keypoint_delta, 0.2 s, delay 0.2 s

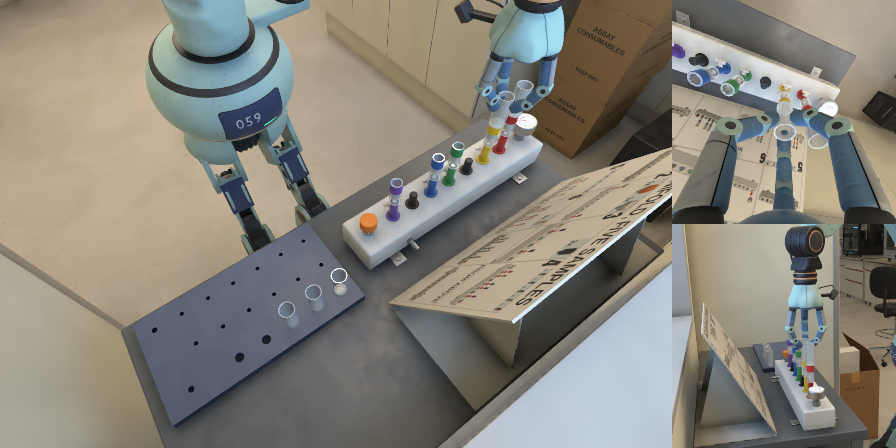R 238 417 498, 2 100 -1, 91 -1 41, 17, tips 0 -15 146, 14 9 146, -17 10 146. Base. Camera 592, -5 83 55, 100 5 0

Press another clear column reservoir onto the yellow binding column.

R500501500495500498503500502t500497500i503502500m497502500 B500500500
